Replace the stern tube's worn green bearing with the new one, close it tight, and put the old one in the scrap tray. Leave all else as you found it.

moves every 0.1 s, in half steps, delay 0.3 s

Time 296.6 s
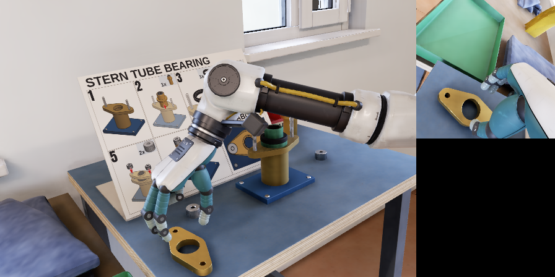C520 R485580378501600500411500454059t515512625i523586626m506587625r490540565l479539559e578540364

R527432538500520498500
R530434541500524498500
R534442544500528500500
R540454546500532500500
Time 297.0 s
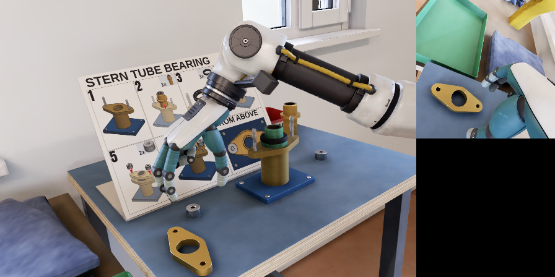C520 R490568384500600500406500465070t515504625i524589626m506589625r490540566l478539560e582542367

R542468547500534498500
R543478549500538498500
R541484549500540500500
R543486549500540500500
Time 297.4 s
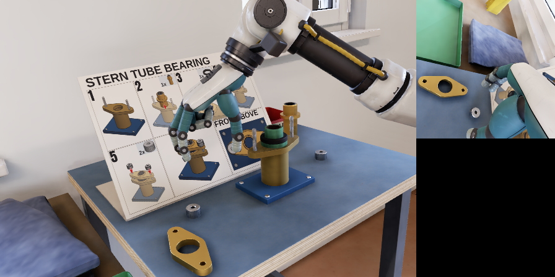C520 R498556395500600499401500487070t515504625i524589626m506589625r490540566l478539560e586543374

R545486551500538500500
R545486551500538498500
R543486551502540498500
R541488549502540500500
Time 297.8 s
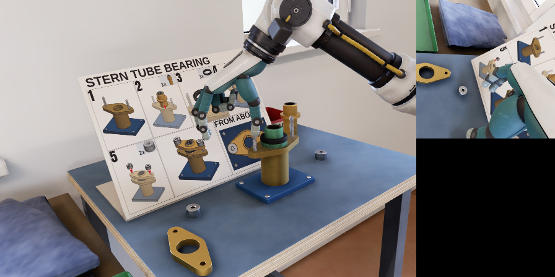C520 R507553406500600499401500516070t515504625i524589626m506589625r490540566l478539560e595543382

R541490549500540500500
R540494544500538500500
R537498538500538498500
R534504531500540498500
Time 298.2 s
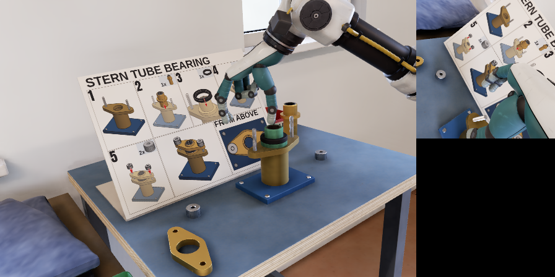C520 R515551416500600499408500540070t515504625i524589626m506589625r490540566l478539560e605541392

R530506527502540500500
R529512525502538500500
R525514522500538498500
R520516517500530498500
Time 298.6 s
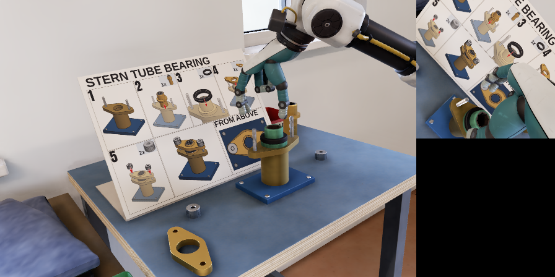C520 R524551425500600499426501567070t515504625i524589626m506589625r490540566l478539560e612539399

R509518507
R502520500500504500500
R501520496
R499514496
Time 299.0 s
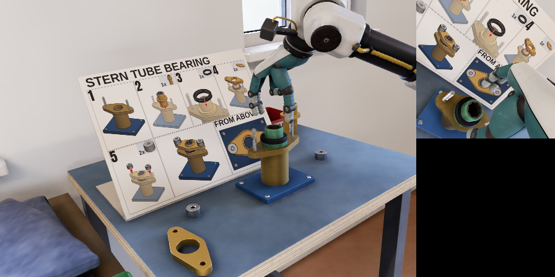C520 R528554429500600499442501582070t515504625i524589626m506589625r490540566l478539560e614539397

R499506496
hold
hold
hold
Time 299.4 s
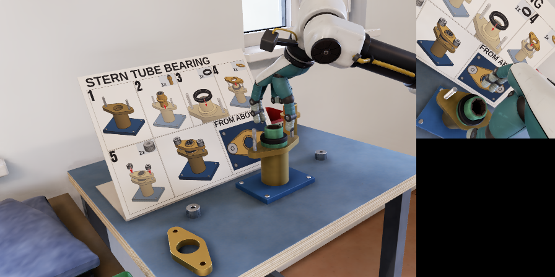C520 R529558430500600499444501583070t515504625i524589626m506589625r490540566l478539560e616540395

hold
hold
R496496499
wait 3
R499504496502494500500
R499510496502488500500
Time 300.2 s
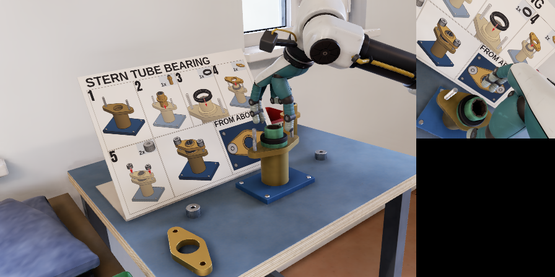C520 R528559430500600499444501583070t515504625i524589626m506589625r490540566l478539560e616540395

R500512498500486500500
R502512498500484500500
R500512498500484500500
R498512498502484500500
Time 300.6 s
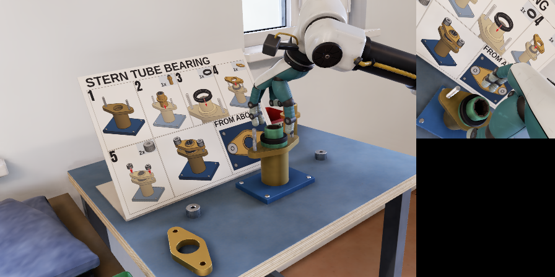C520 R528560430500600499439500579070t515504625i524589626m506589625r490540566l478539560e617540395

R498512498502484500500
R499512496500484500500
R499512496500484500500
R498510498500486500500
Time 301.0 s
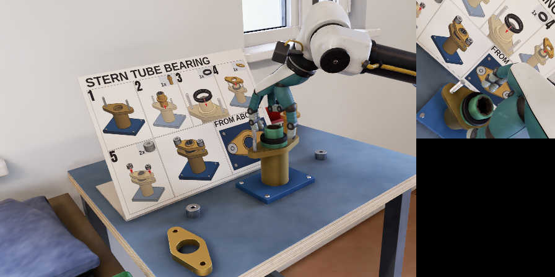C520 R528563430500600500430500572070t515504625i524589626m506589625r490540566l478539560e621538398

R498506498
hold
hold
hold
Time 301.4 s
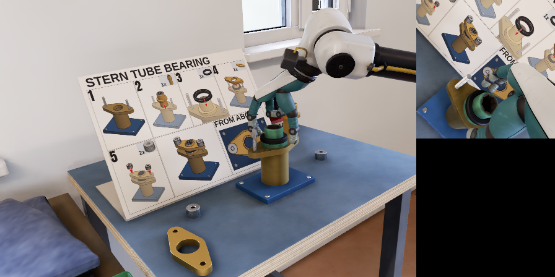C520 R528566430500600500423500564070t515504625i524589626m506589625r490540566l478539560e624536401

Rt500504500i500497500m500495500
hold
Rt500504500i500497500m500495500
Rt500503500i500497500m500495500
Rt500503500i500496500m500495500
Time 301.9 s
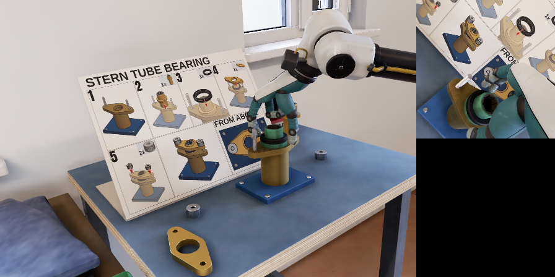C520 R528566429500600500423500564066t515506625i524587626m506586625r490540566l478539560e624536401

Rt500503500m500495500
Rt500504500i500496500m500495500
Ri500496500m500500499
Rt500504500i500495500
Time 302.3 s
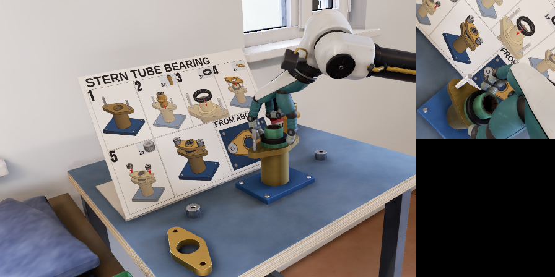C520 R528566429500600500423500564057t515510625i524583626m506580626r490540566l478539560e624536401

R500498498t500499500i500495500
Rt500500499i500499499m500499500
Rt500507499i500496499m500496500r500500499l500500499
Rt500514498i499493499m500493499r500500497l501500497
Rt501518498i499491499m500492498
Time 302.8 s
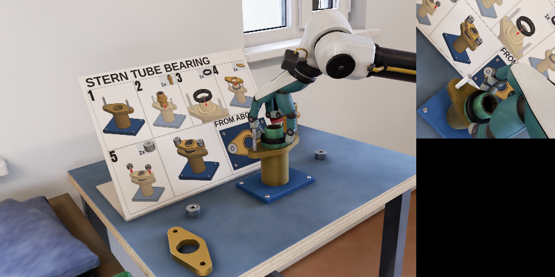C520 R528566430500600500423500564053t515511625i524579626m506580625r490540566l478539560e625536401

Rr500500497l501501497
Rt501518498i499490499m500490498r500500497
Rr500500497l500500498
Rr500500497l500500498
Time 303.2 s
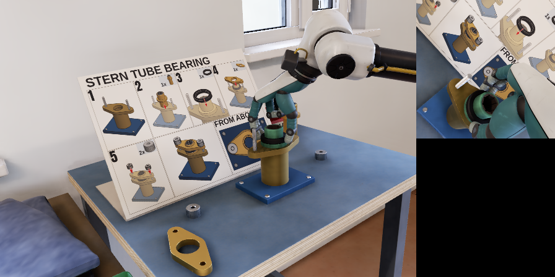C520 R528566430500600500423500564050t515514624i524578625m506579625r490540563l479539557e625536401

Rl500500498
R498496498r500501497l500501498
R498492498
R498488498l500501498
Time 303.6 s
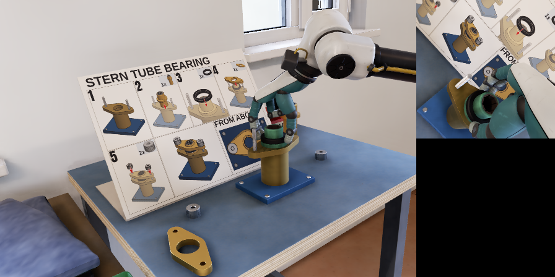C520 R528566430500600500423500564049t515514624i524578625m507579625r490540560l479540554e625536401

R500486498r500501499
R500488498
R500488498
R498488498r499501499
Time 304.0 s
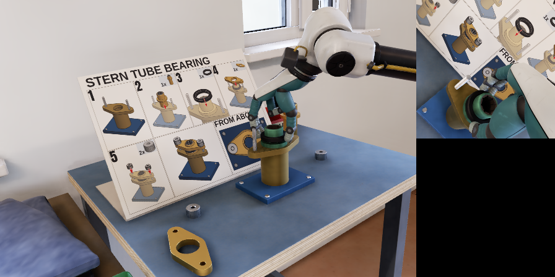C520 R528565430500600500423500564049t515514624i524578625m507578625r490541557l478541552e624535401

R498488498
R500488498
R500488498
R498488498500498500500
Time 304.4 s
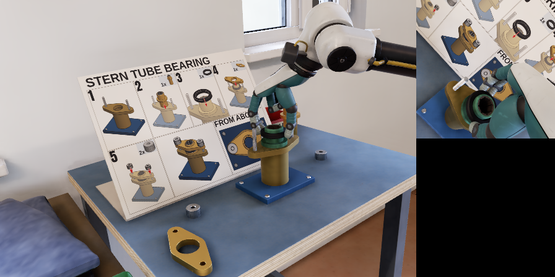C520 R528563430500600500423500564049t515514624i524578625m507578625r490542556l478541551e624535403

R498488498
R500486498
R500488498
R500488500
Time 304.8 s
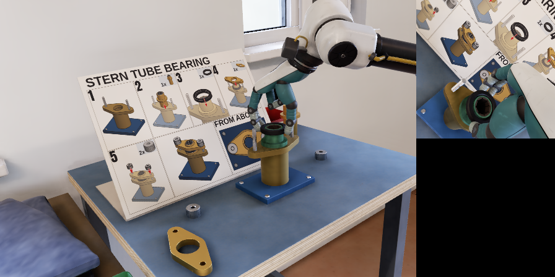C520 R528561430500600500423500564049t515514624i524578625m507578625r490542556l478541551e625534404

R498488498
R500488498
R498490498
R498490498
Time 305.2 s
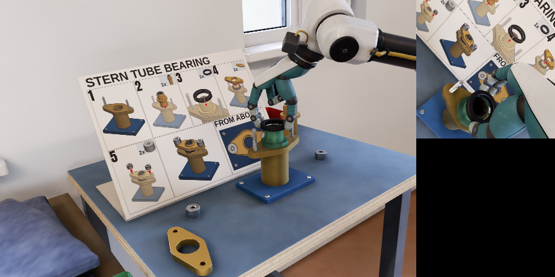C520 R528559430500600500423500564049t515514624i524578625m507578625r490542556l478541551e625533406

R496488497
R496490497
R498494498
hold
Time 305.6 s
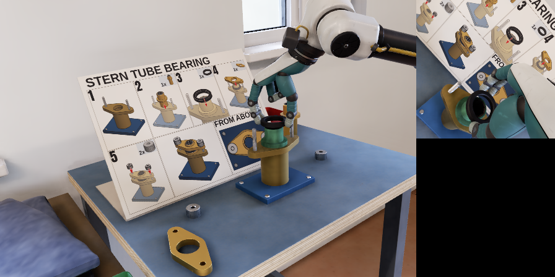C520 R529558430500600500423500564049t515514624i524578625m507578625r490542556l478541551e625532408

hold
hold
R493478493500494500500
R486462486500486500500
R478464472502474500500
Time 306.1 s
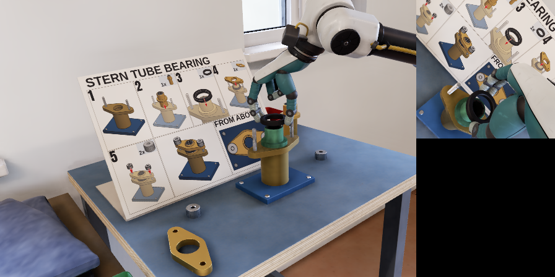C520 R528557430500600500423500564049t515514624i524578625m507578625r490542556l478541551e625531408

R472480459500466500500
R469492451500464500500
R469498449500464500500
R469500449500462500500
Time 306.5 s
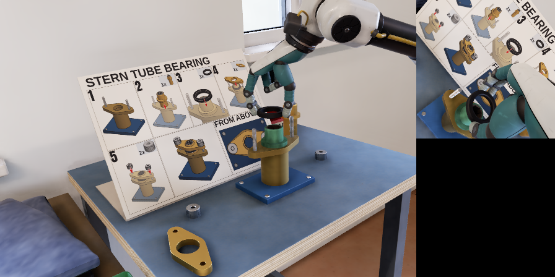C520 R527552428500600500419500558049t515514624i524578625m507578625r490542556l478541551e622530411

R471500451500462500500
R473500451500462500500
R473500451500462500500
R473500451500462500500
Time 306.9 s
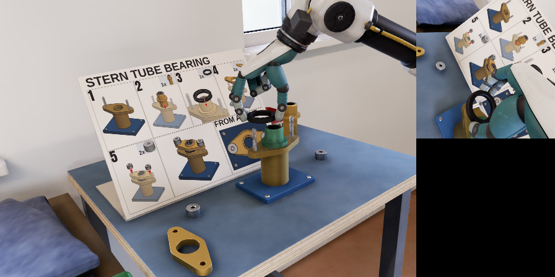C520 R521551419500600500406500535049t515514624i524578625m507578625r490542556l478541551e615536403

R473502451498462500500
R473510451498464500500
R475518452500464500500
R479532452500466502500
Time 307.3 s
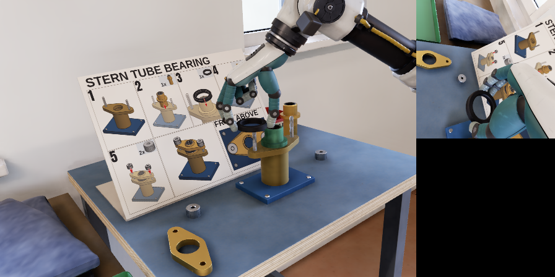C520 R515552408500600501400500504049t515514624i524578625m507578625r490542556l478541551e608540395

R483546453500468500500
R486554457500474500500
R488556462500478500500
R494558473500484500500
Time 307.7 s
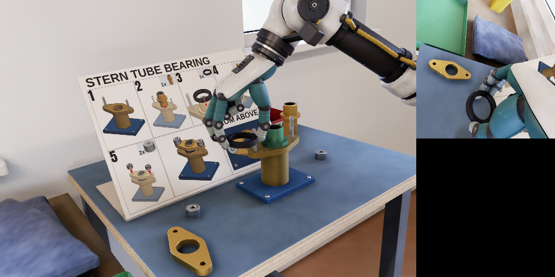C520 R509556398500600500402500478049t515514624i524578625m507578625r490542556l478541551e601543387

R496558483500490502500
R499558492
R501558496
R501558496
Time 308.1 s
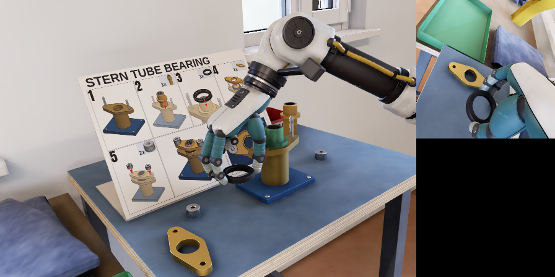C520 R507568391500600500407500462049t515514624i524578625m507578625r490542556l478541551e599545378

R501554496
R501544496
R500534498
R500522498
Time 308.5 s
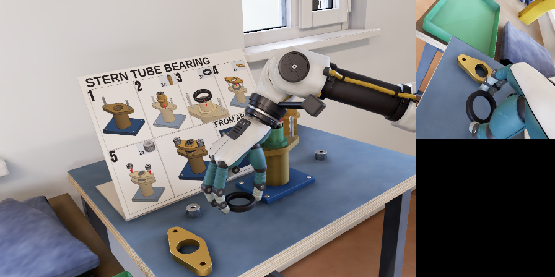C520 R507581390500600500408500460049t515514624i524578625m507578625r490542556l478541551e601545375

R500514498
R500512498
R500510498
hold
